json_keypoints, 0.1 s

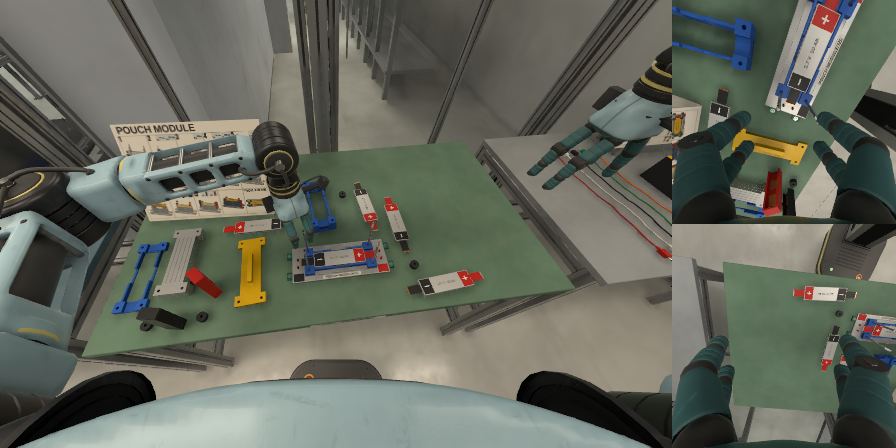R 449 -440 340, 0 0 -100, -25 97 0, 112, tips 19 -66 131, 19 66 131, -19 66 131, -19 -66 131. L 433 96 175, 0 0 -100, -89 -46 0, 68, tips 19 42 131, 19 -42 131, -19 -42 131, -19 42 131. Base. Head 0 54. Camera 127 -1 621, 58 0 -81, 0 -100 0
{"right": {"points": [449.2, -440.2, 459.8, 465.6, -504.0, 339.8, 432.9, -376.4, 339.8], "thumb": [18.6, -66.1, 131.1], "index": [18.6, 65.9, 131.1], "middle": [-18.6, 65.9, 131.1], "ring": [-18.6, -66.0, 131.1]}, "left": {"points": [432.4, 96.7, 295.2, 393.6, 75.9, 175.2, 472.0, 116.4, 175.3], "thumb": [18.6, 42.3, 130.7], "index": [18.6, -42.2, 131.1], "middle": [-18.6, -42.3, 131.1], "ring": [-18.6, 42.0, 131.0]}, "base": [0.0, 0.0, 0.000], "head": [0.002, 0.950]}

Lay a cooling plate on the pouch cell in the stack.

{"right": {"points": [449.2, -440.1, 459.7, 465.6, -504.1, 339.9, 432.9, -376.5, 339.6], "thumb": [18.6, -65.8, 131.2], "index": [18.6, 65.7, 131.2], "middle": [-18.6, 65.7, 131.2], "ring": [-18.6, -65.7, 131.2]}, "left": {"points": [435.5, 138.7, 290.8, 398.8, 113.3, 171.0, 470.6, 165.2, 170.7], "thumb": [18.6, 42.5, 130.7], "index": [18.6, -42.6, 131.1], "middle": [-18.6, -42.1, 131.0], "ring": [-18.6, 42.4, 131.0]}, "base": [-0.2, -0.2, 0.000]}
